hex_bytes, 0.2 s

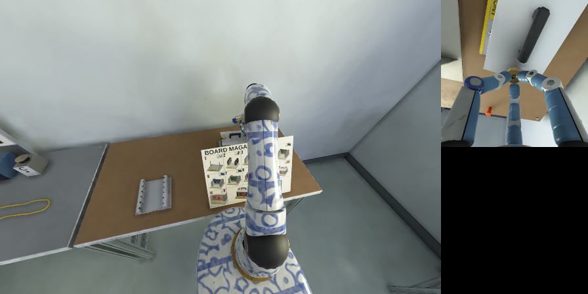R 152 607 652, -1 100 0, 5 0 100, 13, tips 0 -15 146, 13 7 147, -13 7 147. Base. Camera 1595, 0 75 66, 100 0 0

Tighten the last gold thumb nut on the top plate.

8008008008078012A3E8C800800800800800800800800800800800800
